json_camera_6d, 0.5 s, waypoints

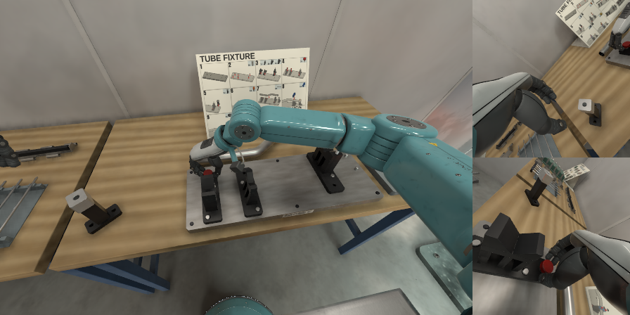R -83 45 528, 1 65 76, -97 -17 16, 29, tips 14 24 124, 22 70 126, 4 68 125. L -409 29 296, 0 66 75, 0 75 -66, 47, tips 15 -16 125, 24 -77 126, 6 -78 125. Base. Camera 1338, 0 -67 -75
{"right": {"position": [-0.083, 0.045, 0.528], "rotation": [-0.229, 0.739, -0.633, -0.973, -0.166, 0.157], "gripper": 0.029, "thumb": [0.014, 0.024, 0.124], "index": [0.022, 0.070, 0.126], "middle": [0.004, 0.068, 0.125]}, "left": {"position": [-0.409, 0.029, 0.296], "rotation": [1.000, 0.002, -0.004, -0.004, 0.748, -0.663], "gripper": 0.047, "thumb": [0.015, -0.016, 0.125], "index": [0.024, -0.077, 0.126], "middle": [0.006, -0.078, 0.125]}, "base": [0.000, 0.000, 0.000]}

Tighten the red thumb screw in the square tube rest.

{"right": {"position": [-0.084, 0.044, 0.528], "rotation": [0.664, 0.565, -0.490, -0.748, 0.504, -0.432], "gripper": 0.025, "thumb": [0.015, 0.027, 0.124], "index": [0.021, 0.065, 0.125], "middle": [0.004, 0.067, 0.125]}, "left": {"position": [-0.409, 0.029, 0.296], "rotation": [1.000, 0.002, -0.005, -0.004, 0.748, -0.664], "gripper": 0.047, "thumb": [0.015, -0.015, 0.125], "index": [0.024, -0.077, 0.126], "middle": [0.006, -0.078, 0.125]}, "base": [0.000, 0.000, 0.000]}
